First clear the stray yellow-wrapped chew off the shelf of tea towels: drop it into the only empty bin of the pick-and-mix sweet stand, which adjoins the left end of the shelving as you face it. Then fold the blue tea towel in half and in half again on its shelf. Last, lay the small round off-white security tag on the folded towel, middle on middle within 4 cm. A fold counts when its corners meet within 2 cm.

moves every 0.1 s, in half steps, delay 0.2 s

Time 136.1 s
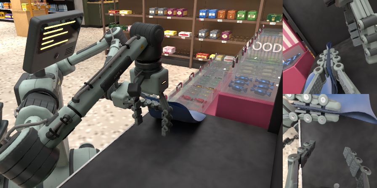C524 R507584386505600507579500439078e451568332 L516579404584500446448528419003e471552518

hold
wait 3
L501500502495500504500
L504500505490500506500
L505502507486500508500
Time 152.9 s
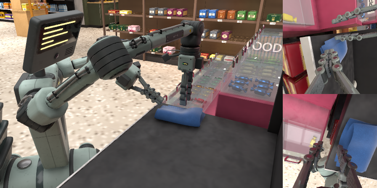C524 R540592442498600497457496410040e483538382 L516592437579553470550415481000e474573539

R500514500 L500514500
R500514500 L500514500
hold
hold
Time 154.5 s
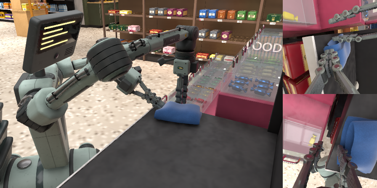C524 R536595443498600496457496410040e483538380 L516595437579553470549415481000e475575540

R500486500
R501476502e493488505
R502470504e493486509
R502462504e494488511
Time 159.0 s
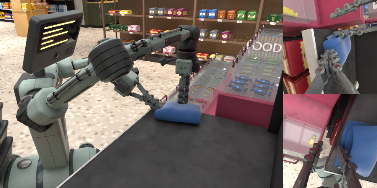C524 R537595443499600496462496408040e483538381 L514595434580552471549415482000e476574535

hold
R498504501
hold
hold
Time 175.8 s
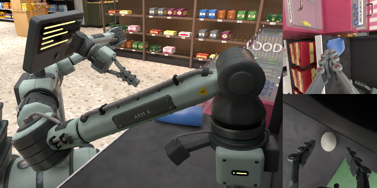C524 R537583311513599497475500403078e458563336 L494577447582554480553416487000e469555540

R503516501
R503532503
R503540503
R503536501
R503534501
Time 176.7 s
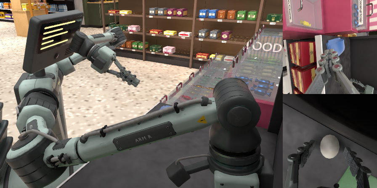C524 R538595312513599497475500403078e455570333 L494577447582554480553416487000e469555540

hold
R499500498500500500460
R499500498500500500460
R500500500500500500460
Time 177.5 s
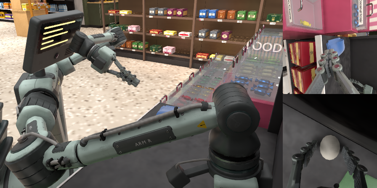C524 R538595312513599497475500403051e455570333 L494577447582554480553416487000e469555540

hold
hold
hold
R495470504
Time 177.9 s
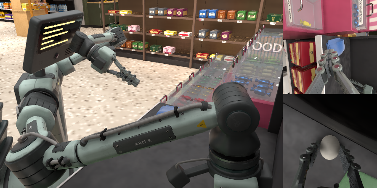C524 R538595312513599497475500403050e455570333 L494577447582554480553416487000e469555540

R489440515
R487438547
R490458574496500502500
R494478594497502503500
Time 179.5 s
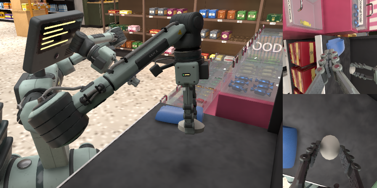C524 R532579389510599489471492405050e465553345 L494577447582554480553416487000e469555540

R494496611498502501500e532460556
R493496607e534464560
R495500602501502502500e531468559
R496522573501502502500
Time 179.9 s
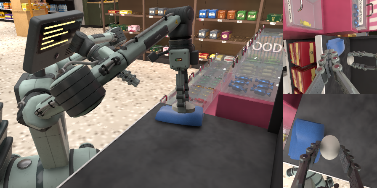C524 R531578413509599487469490405050e472544358 L494577447582554480553416487000e469555540

R498542542
R499546518
R498536510
R496526506
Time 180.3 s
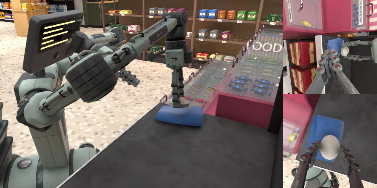C524 R530584421508599487469490406050e476543363 L494577447582554480553416487000e469555540

R498518505
R498514505
R498512505
R499508503
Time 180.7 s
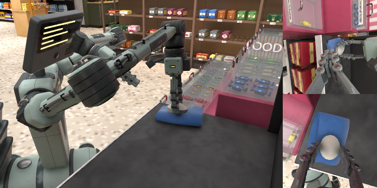C524 R530589423508599487469490406050e477545362 L494577447582554480553416487000e469555540

hold
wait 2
R501502502
R500504504
R499502507
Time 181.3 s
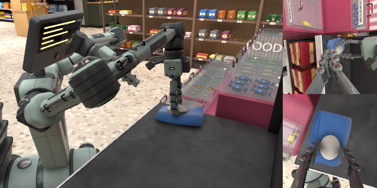C524 R529590423508599487469490405050e477545362 L494577447582554480553416487000e469555540

R499500507
R500500504
hold
hold
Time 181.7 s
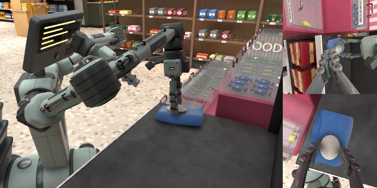C524 R529591424508599487469490406050e478545363 L494577447582554480553416487000e469555540

R500500500500500500514
R500500500500500500512
hold
hold
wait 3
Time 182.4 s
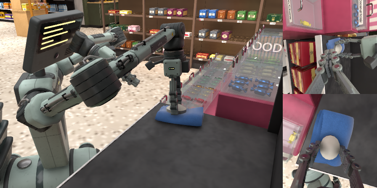C524 R529591424508599487469490405063e478545363 L494577447582554480553416487000e469555540

hold
R498488501
R497474503e493484509
R498466505
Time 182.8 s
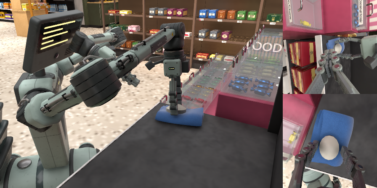C524 R529590424508599487469490406062e477545363 L494577447582554480553416487000e469555540

R497462503
R491452495
R485444480
R477456449502498499500
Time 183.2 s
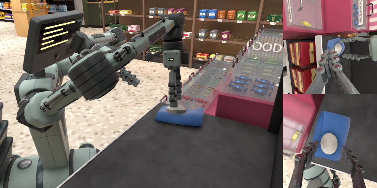C524 R528579424508599487469490405062e476541365 L494577447582554480553416487000e469555540

R468478418504496498500e456522432
R463488403506496498500e450534421
R462488403504498498500e450540428
R462488405504498498500e451542436
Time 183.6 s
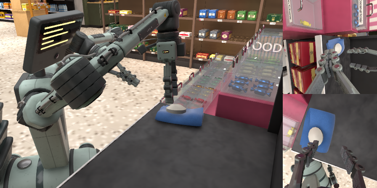C524 R521574406510599491471494404062e467545352 L494577447582554480553416487000e469555540

R466488408504498498500e442530444
R471490421502498499500e442512459
R476492443500498500500e452504473
R488496470e473500487
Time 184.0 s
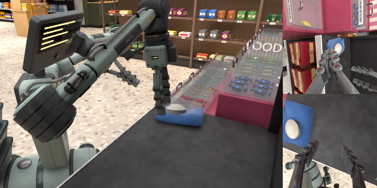C524 R514572390512599494473498404062e455552340 L494577447582554480553416487000e469555540

hold
R502500499
hold
L500500500500500500540
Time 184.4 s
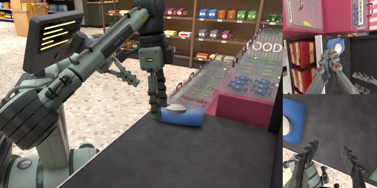C524 R513571386512599494473497404062e452552338 L494577447582554480553416487000e469555540

L500500500500500500540
R500500500 L500500500500500500540
L500500500500500500540
L500500500500500500540
L500500500500500500536
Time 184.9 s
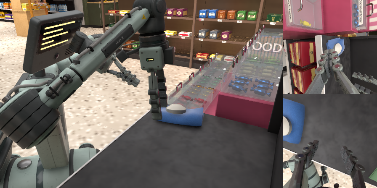C524 R513571386512599494473497404062e452552338 L494577447582554480553416487014e468555540

hold
hold
hold
hold
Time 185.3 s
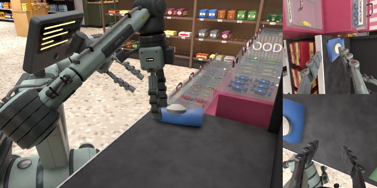C524 R513571386512599494473497404062e452552338 L494577447582554480553416487050e468555540

hold
hold
hold
hold
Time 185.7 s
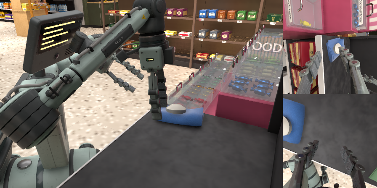C524 R513571386512599494473497404062e452552338 L494577447582554480553416487050e468555540

hold
hold
hold
hold
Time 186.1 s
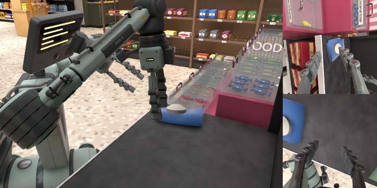C524 R513571386512599494473497404062e452552338 L494577447582554480553416487050e469555540

done
